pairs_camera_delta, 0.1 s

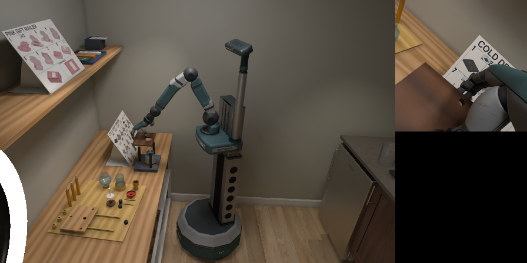R -415 48 2083, -5 91 42, -100 -5 0, 61, tips 15 10 125, 24 86 126, 6 86 126. Base. Camera 1252, 4 -88 -47

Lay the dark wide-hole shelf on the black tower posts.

position x=+7 y=+19 z=+5 rotation rx=-0.1 ry=-0.4 rz=-0.4 grip=-15 thumb thumb_x=+2 thumb_y=+29 thumb_z=-5 index index_x=-1 index_y=-16 index_z=-1 middle middle_x=-1 middle_y=-16 middle_z=-3 | base forward=+0 left=+0 turn_left=+0.0
